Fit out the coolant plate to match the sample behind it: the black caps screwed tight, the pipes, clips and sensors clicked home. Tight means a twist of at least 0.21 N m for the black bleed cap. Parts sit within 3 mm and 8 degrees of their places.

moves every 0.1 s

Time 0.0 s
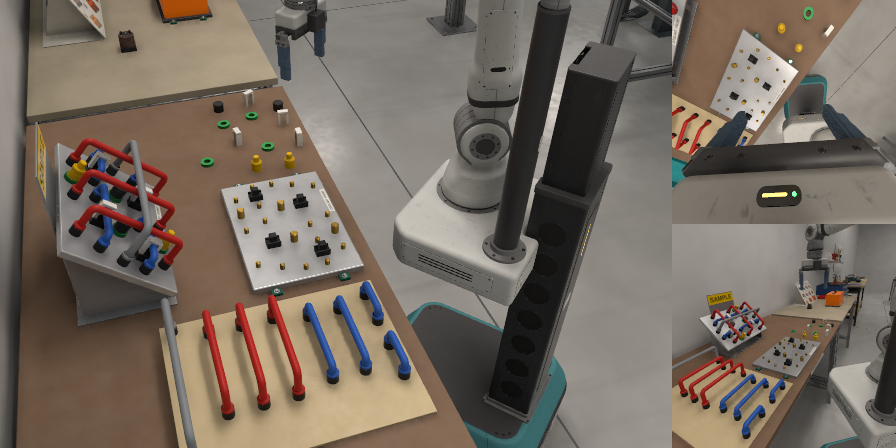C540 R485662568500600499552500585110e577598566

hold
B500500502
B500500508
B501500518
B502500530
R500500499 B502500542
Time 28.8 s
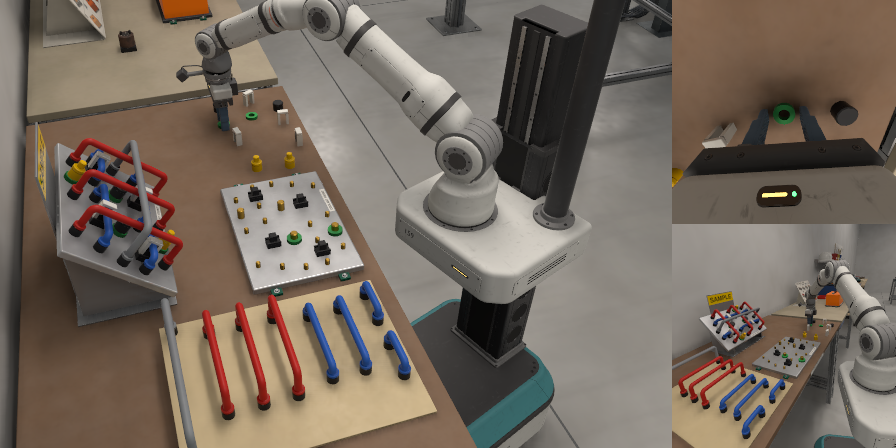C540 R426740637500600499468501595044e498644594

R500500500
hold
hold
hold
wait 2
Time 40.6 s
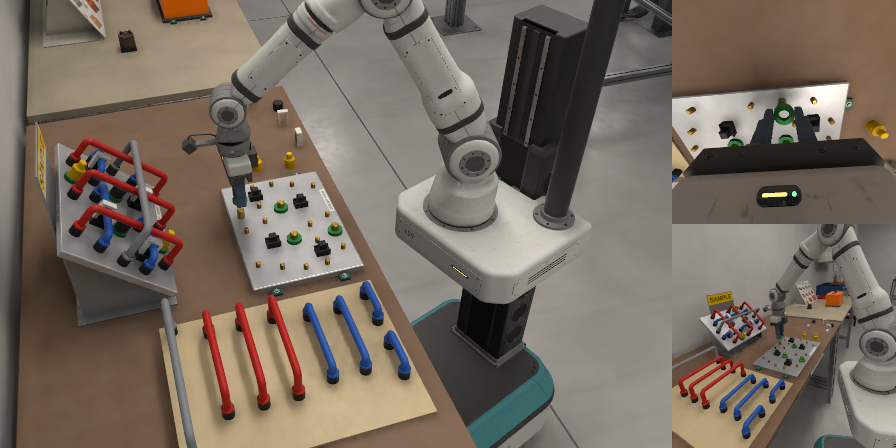C540 R451727538501600500468500595029e522610546

R500511496
R500506500
R500502501
hold
hold
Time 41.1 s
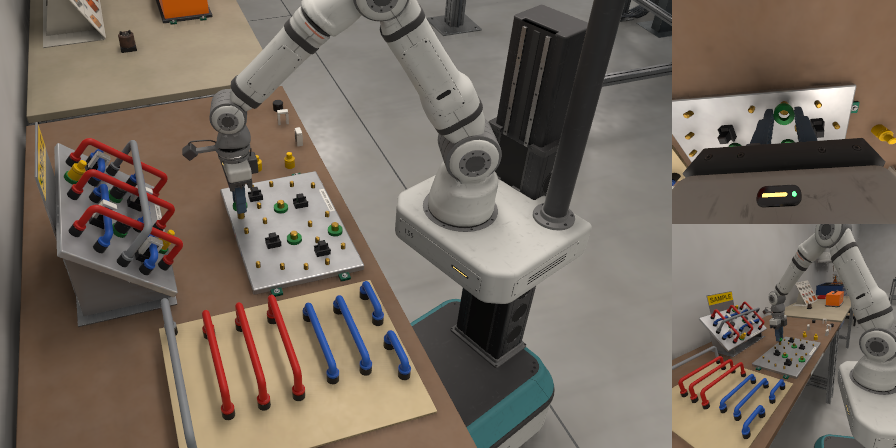C540 R451730538501600499468501595029e520611545

hold
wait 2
R500507500
R500513500
R500517500
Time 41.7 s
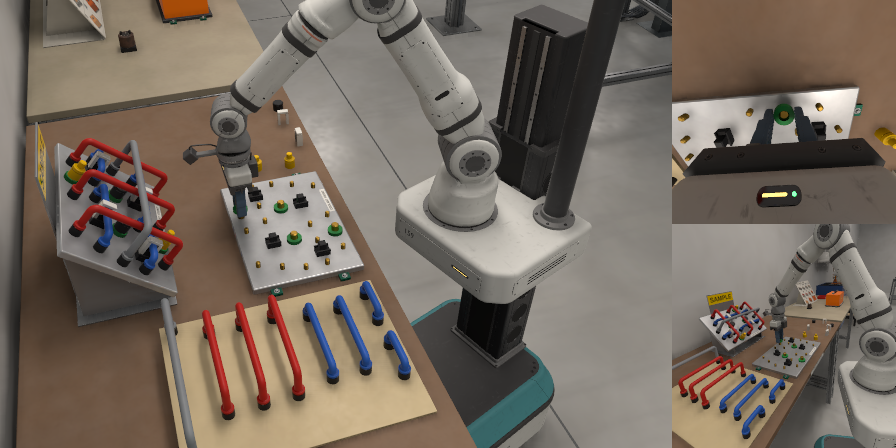C540 R450733538501600499468501595030e519612545

R500516500
R501511500
hold
hold
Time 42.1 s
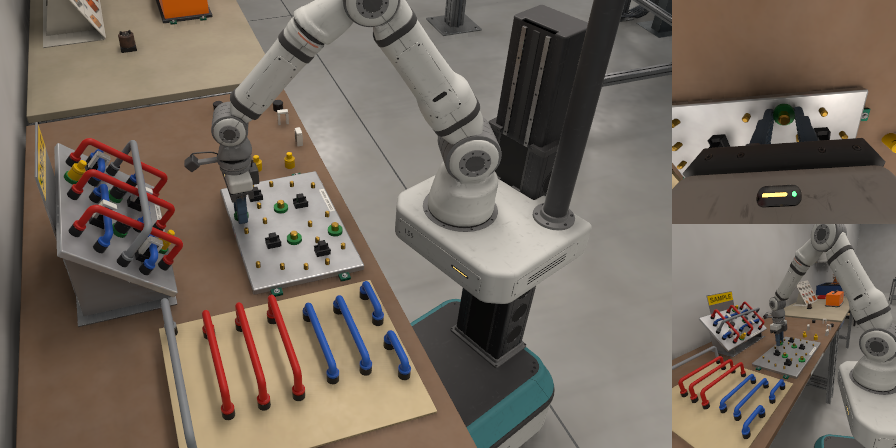C540 R451737538501600499468501595030e516614545

hold
R500499500500500500508
hold
hold
hold
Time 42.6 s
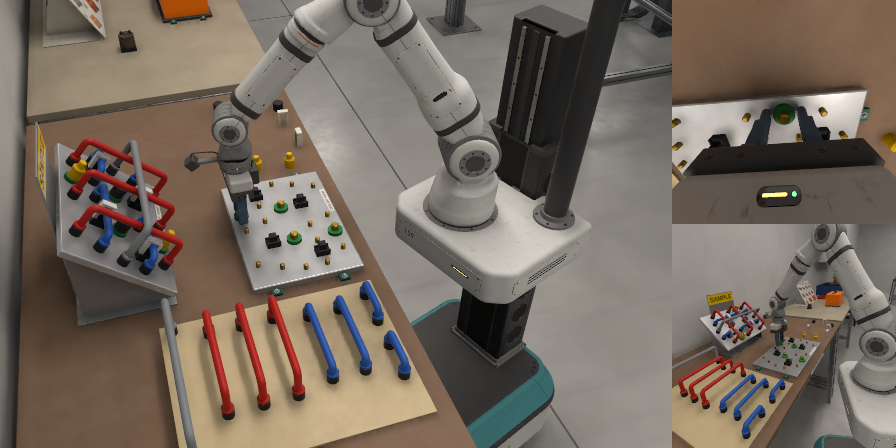C540 R451736538501600499468501595039e516614545

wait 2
R500492500
R500484502
R501479510500499500500
R502481521
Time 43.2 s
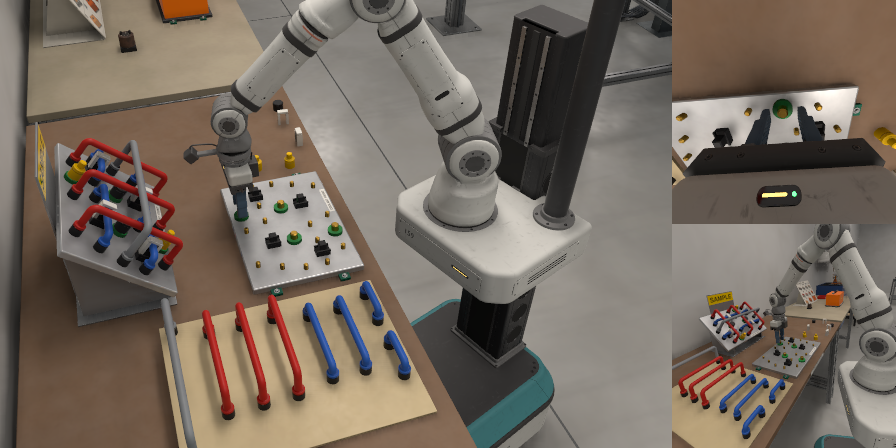C540 R451731540501600499468501595039e520612546

R503487536500498500500
R505494548500497500503
R506498555500496500500
R505499557501496500500
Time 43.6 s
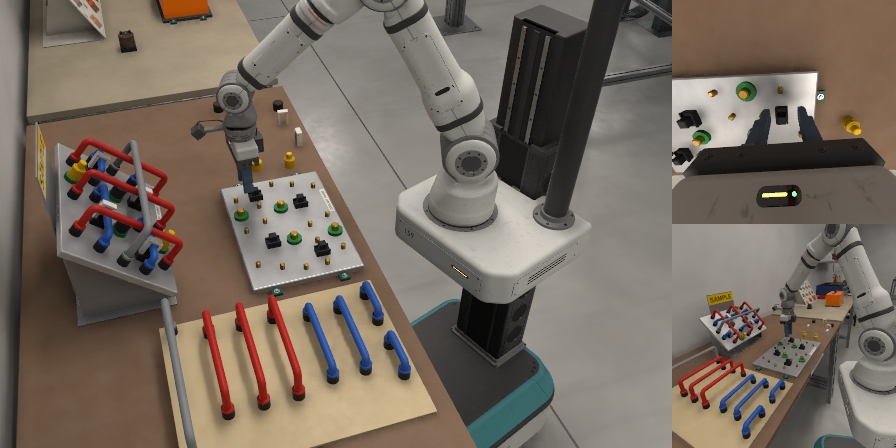C540 R452728557500600499464501593039e523610553

R505499557501497500500
R505499556501497500500
R506499556500497500500
R506499556500496500500
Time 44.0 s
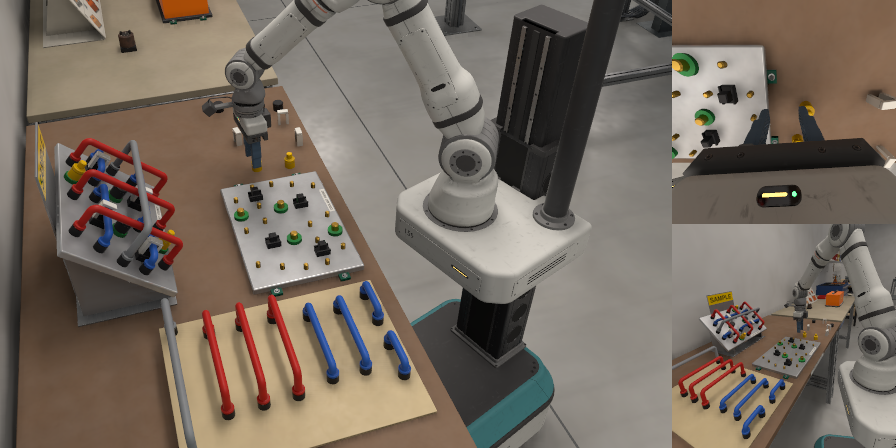C540 R454727580500600499460501591042e523611563

R505500556501496500500
R505500556501496500500
R505500556501497500500
R506499556501497500500
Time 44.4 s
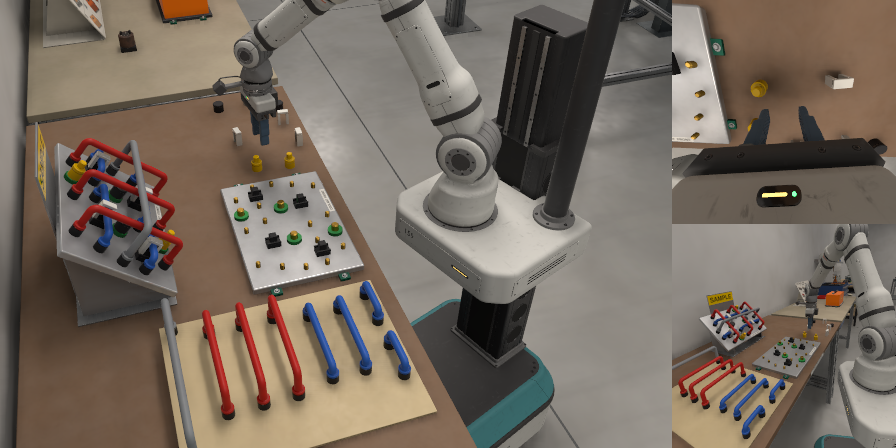C540 R456727603500600499455501589042e522613573

R506500556501497499500
R505499556500497500500
R505500556500497500500
R506499556500496500500
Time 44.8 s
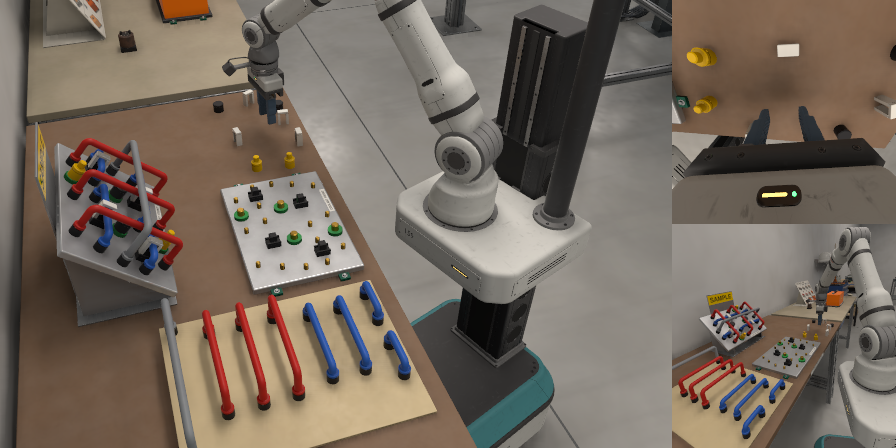C540 R457727626500600498451502587042e521618584

R506499555501496500500
R505500555501497500500
R505501553501497500500
R505503548500497500500
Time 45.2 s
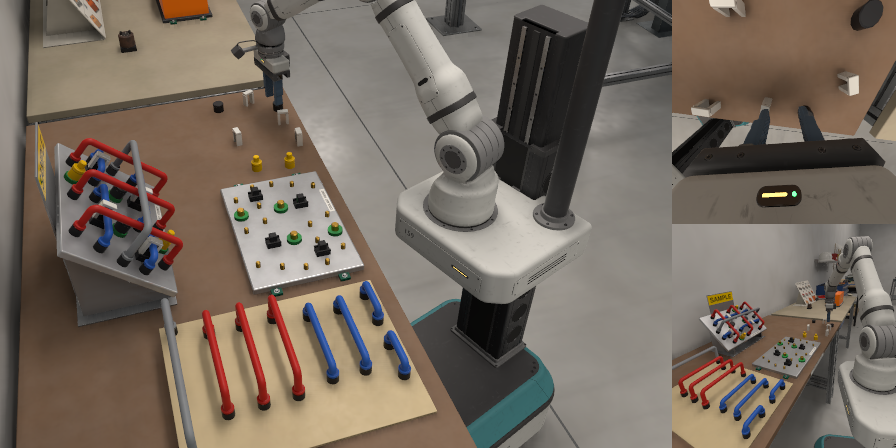C540 R459727649500600499446501584042e520624596

R504508533
R502512517501499500500
R499513505
R500511501
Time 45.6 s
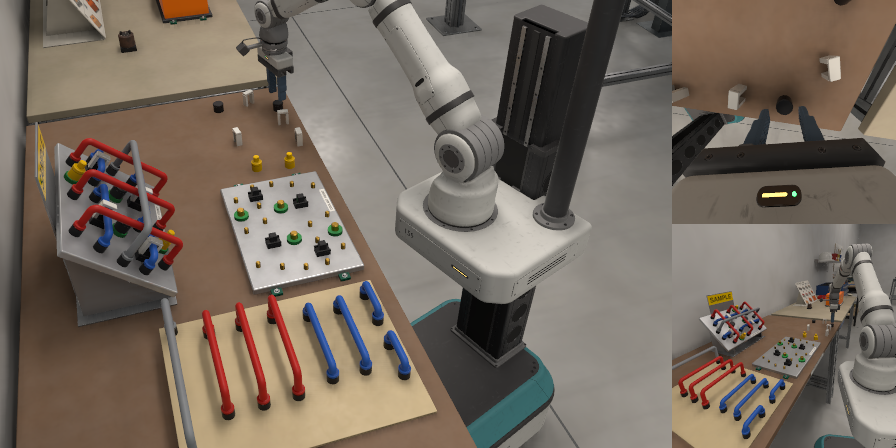C540 R460731658500600499444501583042e518630602

R500506500
hold
hold
R500507500
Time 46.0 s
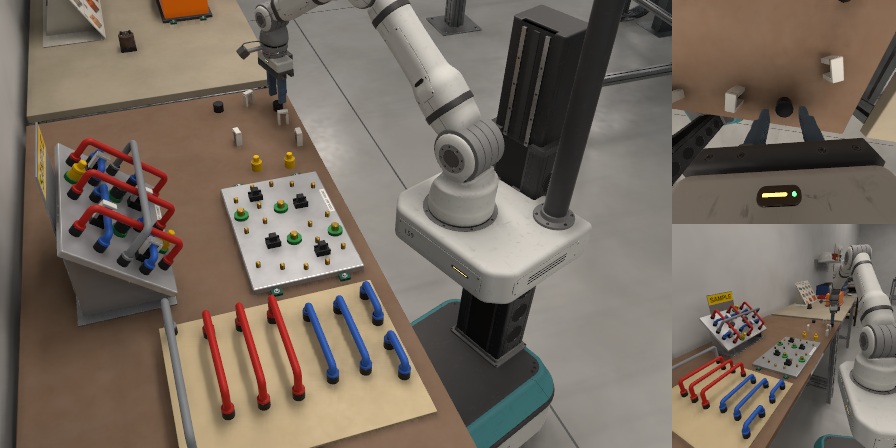C540 R460733658500600499445501583042e518630602

R500514500
R500516500
R500513500
R500508500
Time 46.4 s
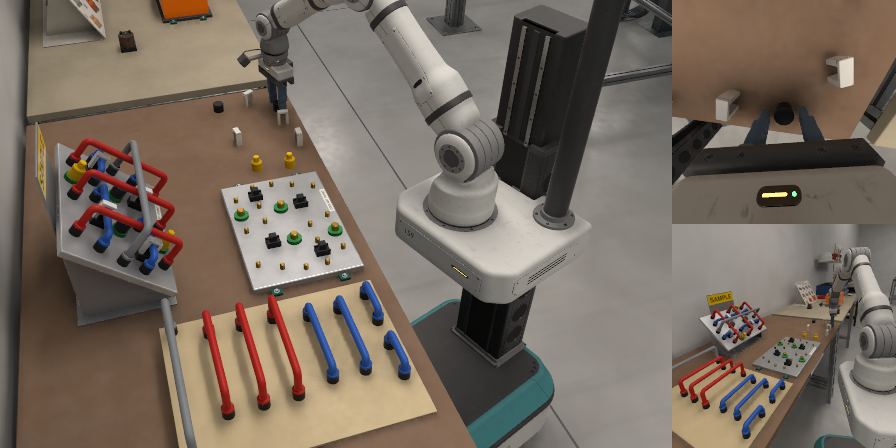C540 R460739658500600499445501583042e517632603

hold
R500500500
R501499500500500500460
hold
R500500500
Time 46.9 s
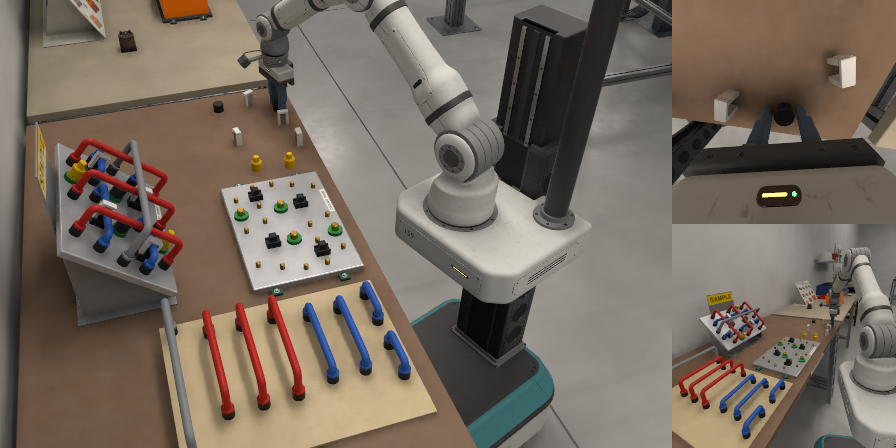C540 R460739658500600499445501583032e517633604

hold
hold
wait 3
R500491499
R500482496500499500500
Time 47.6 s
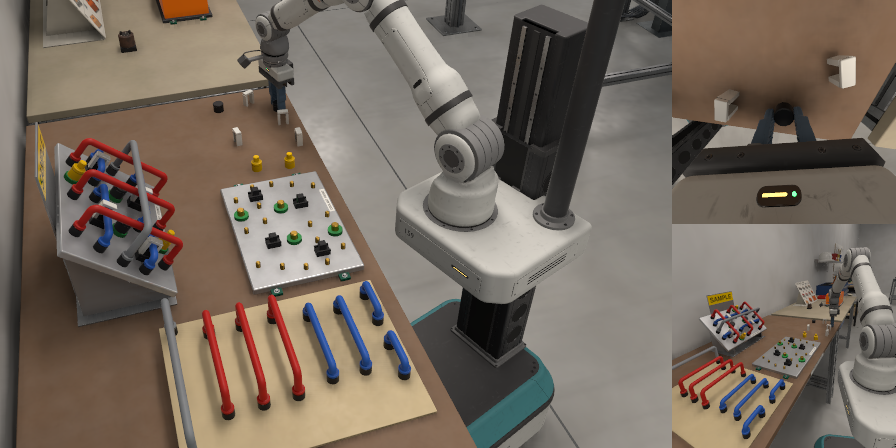C540 R460738658500600499445501583028e517632603

R502471484500495500500
R504467470500491500500
R506472456500487500500
R507483448499484500500
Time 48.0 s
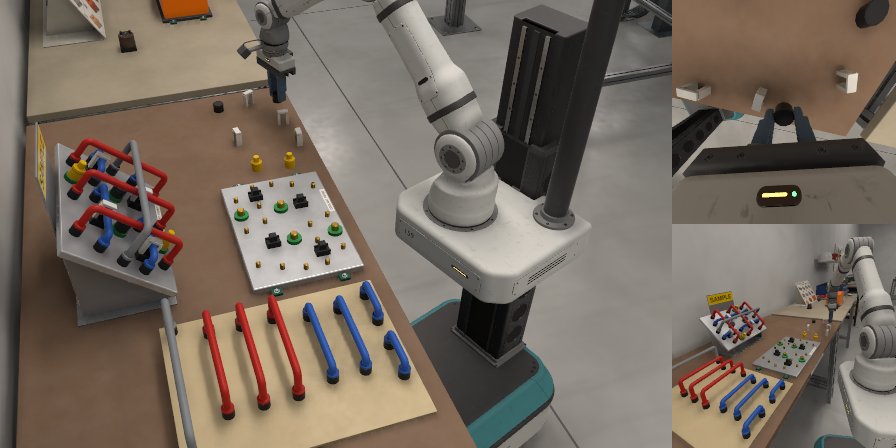C540 R462726647500600500435500576028e522622594

R507492445499483500500
R507496444499483499500
R507498443500482499500
R507499443500482500500
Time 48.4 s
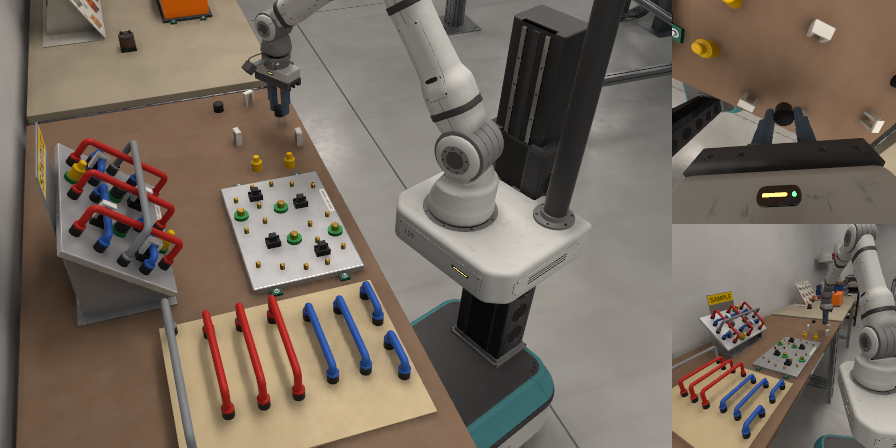C540 R465724624501600500419501558028e527613581

R508498444499483500500
R508498444499483500500
R507498444499483500500
R507499443500483500500
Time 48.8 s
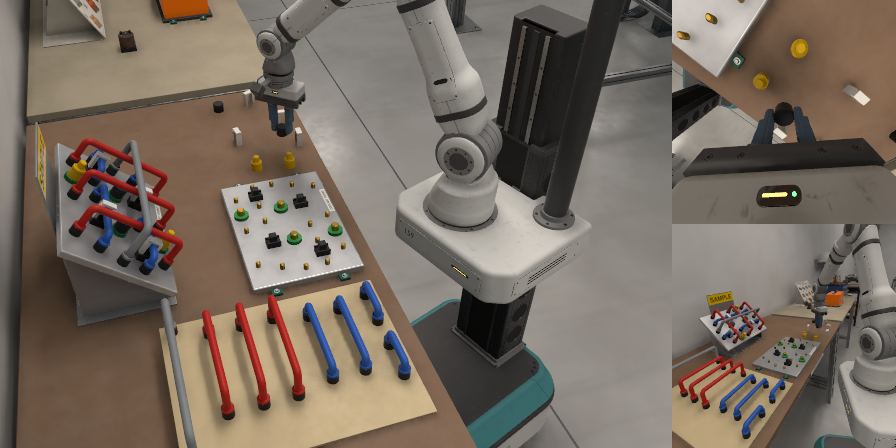C540 R469724601501600500407501536028e533607569

R507498443500483500500
R507498443499482500500
R507498444499482500500
R507499444499483500500
